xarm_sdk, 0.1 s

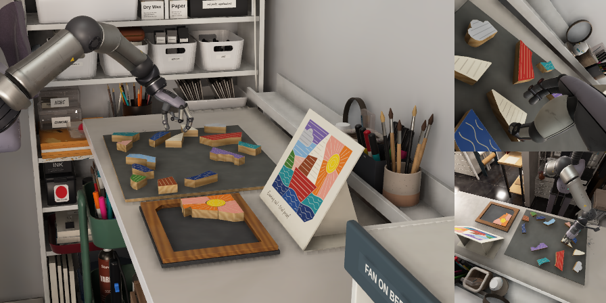R 556 94 61, 0 0 -100, 87 -49 0, 41, tips 12 12 104, 20 66 105, 5 66 105, -8 34 55. Base. Camera 120 -1895 675, 27 91 -32, 96 -28 0
arm.set_servo_cartesian([556.1, 93.9, 60.7, 179.9, 0.2, 60.3])
arm.set_gripper_position(436)
arm.move_thumb(12.4, 12.3, 104.2)
arm.move_index(20.2, 66.3, 105.3)
arm.move_middle(5.1, 66.3, 105.4)
arm.move_ring(-8.2, 33.9, 55.2)
base.move(0.0, 0.0, 0.0)

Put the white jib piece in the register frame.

arm.set_servo_cartesian([556.3, 94.5, 40.3, 179.9, 0.1, 60.3])
arm.set_gripper_position(439)
arm.move_thumb(12.6, 12.2, 104.2)
arm.move_index(20.2, 66.4, 105.3)
arm.move_middle(5.0, 66.4, 105.4)
arm.move_ring(-8.2, 33.6, 54.9)
base.move(-0.1, 0.0, 0.0)
